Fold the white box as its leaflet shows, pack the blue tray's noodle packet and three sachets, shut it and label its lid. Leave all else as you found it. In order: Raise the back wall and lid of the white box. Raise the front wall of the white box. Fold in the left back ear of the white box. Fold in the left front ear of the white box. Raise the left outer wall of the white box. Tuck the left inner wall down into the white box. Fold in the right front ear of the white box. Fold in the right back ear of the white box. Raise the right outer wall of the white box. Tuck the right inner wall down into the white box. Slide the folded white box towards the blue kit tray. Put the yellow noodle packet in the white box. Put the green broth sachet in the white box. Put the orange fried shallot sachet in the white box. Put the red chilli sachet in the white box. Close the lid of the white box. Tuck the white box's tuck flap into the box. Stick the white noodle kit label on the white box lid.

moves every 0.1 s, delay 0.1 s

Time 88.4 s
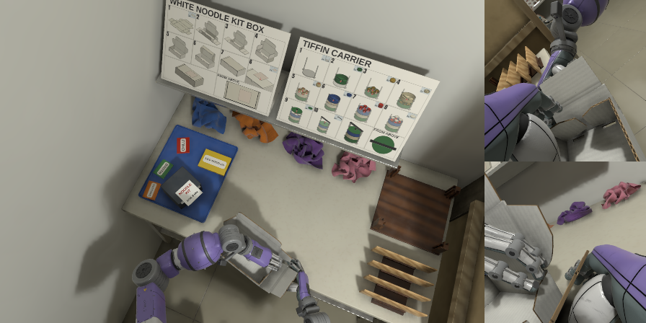C567 R532875299423550539545499589096t515490624i521603625m504604625r488604621e567853184 L512865309508599508408504540096t515521618i521387621m504385620r487385617e421830287

Rr498500500 L500528500e500506496
L503529498i501496497
L506523497i501496497
L508516495i501496497
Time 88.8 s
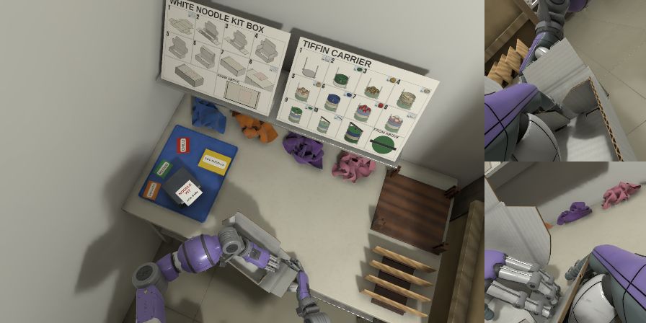C567 R532875299423550539545499589096t515490624i521603625m504604625r488604622e567853184 L511876309507599508408504540096t515521618i521387621m504385620r487384617e421833285

Rt507500501r498499500 L509512494i501497497
Rt510500501 L511510493i502497496
Rt512501501r497498500 L511509493i503497495
Rt514502502i501500500 L511509492i504495494r500501500
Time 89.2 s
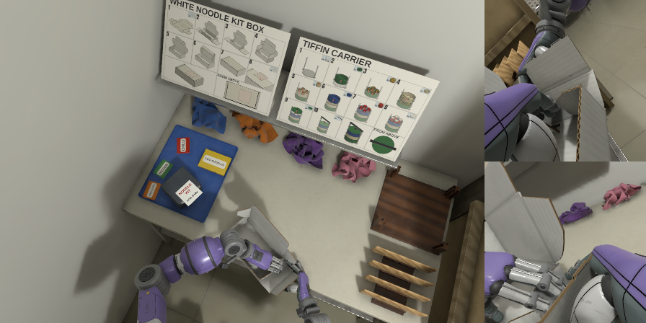C567 R533875298423550539544498590096t506488622i520604625m504604625r489604621e568853183 L515879308511599507408507539096t515521618i519384619m504385620r487384617e423835284

Rt516502502 L510510492i504495495
Rt518502502r496499501 Li505494497
Rt519504503i502498501 Li505494498
Rt520505502i502497501 Li505493499m500498500r500499500
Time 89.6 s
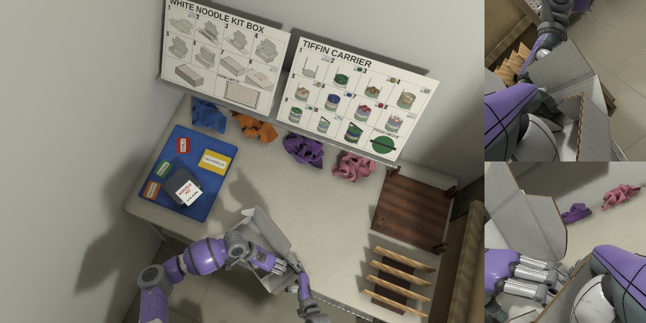C567 R533875298423550540544498590096t508487622i520606624m504604625r489604621e568853183 L518878307512599507408508539096t515521618i519389616m504386620r487385617e425836284

Rt520506502 Li505492500
Rt520506502i502496501r495500500
Rt520506502i502495502 Li506491500
L502513496i506490499
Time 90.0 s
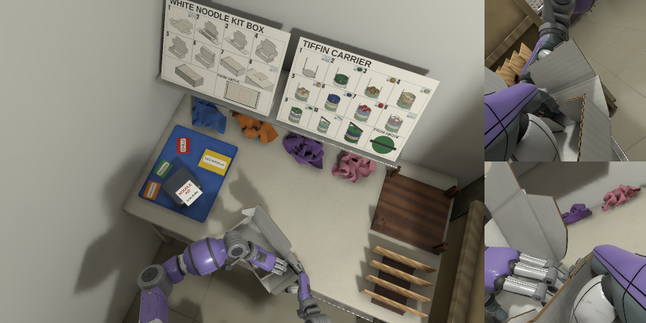C567 R533875298423550540544497590096t512488623i520606624m504604625r489604622e568853183 L518878307513599507408509539096t515521618i520391618m504385620r487384617e425835284

Rt520507502 L500515497500501502500i506488498
Rt521508502i502493502 L498518497498501499500i506486496r500501500
Rt521508502r494500500 L499517497
Ri503493502 Li506486493
